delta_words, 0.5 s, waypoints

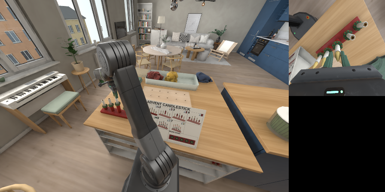R -237 515 612, 0 100 0, -64 0 76, 24. Base. Head 15 40. Camera 755, 0 64 76, 100 0 0

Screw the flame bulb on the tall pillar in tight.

R right 0 ccw 63 B500500500 E499500
